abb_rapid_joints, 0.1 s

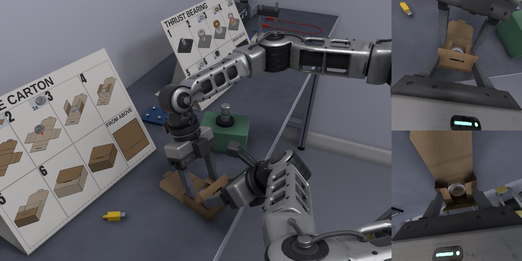R joints 86 20 -95 66 -69 86 -100, 482 -64 46, -31 22 -93, -58 -82 0, 68. L joints 89 25 -108 120 -147 59 -99, 435 -32 54, 58 -41 -71, -57 -82 0, 78. Torso joints 392. Base. Camera 418 594 658, 10 -81 -57, -99 -12 0
T_ROB_R: MoveAbsJ [86.4,19.8,-95.1,66.5,-68.7,86.3,-100.2], vmax, fine, tool0;
T_ROB_R: g_MoveTo 67.9;
T_ROB_L: MoveAbsJ [88.7,24.6,-108.2,119.8,-147.3,59.1,-98.8], vmax, fine, tool0;
T_ROB_L: g_MoveTo 77.8;
Set_torso [391.5];
Set_base [0.0,0.0,0.0];

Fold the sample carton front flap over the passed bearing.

T_ROB_R: MoveAbsJ [86.3,19.7,-95.2,66.3,-68.7,86.3,-100.2], vmax, fine, tool0;
T_ROB_L: MoveAbsJ [89.0,24.2,-107.9,118.8,-146.3,58.7,-99.5], vmax, fine, tool0;
